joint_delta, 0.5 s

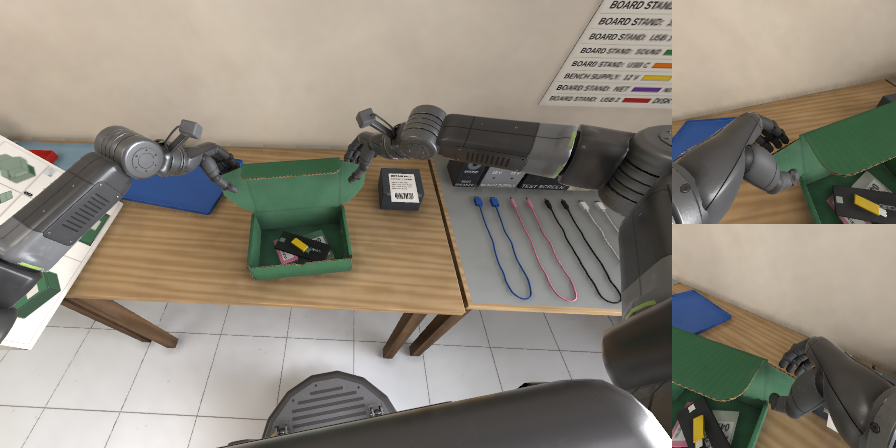R joints 87 47 -97 97 61 -40 77, 568 -129 971, 2 47 -88, 100 -5 0, 42, tips 15 18 124, 21 75 125, 4 76 125, -12 76 121, -28 78 110. L joints 59 42 -55 91 63 -56 46, 581 150 969, -2 -47 -88, -100 5 0, 42, tips 15 -18 124, 21 -75 126, 4 -75 125, -13 -76 122, -28 -78 109. Torso joints 329. Base. Head -9 51. Camera 76 -12 1413, 60 -10 -79, -16 -99 0

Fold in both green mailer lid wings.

R500500500500500500500483t500506500i500490500m500490500r500490500l500493500 L500500500500500500500481t500491500i500512500m500510500r500510500l500509500 B500500500 E501500
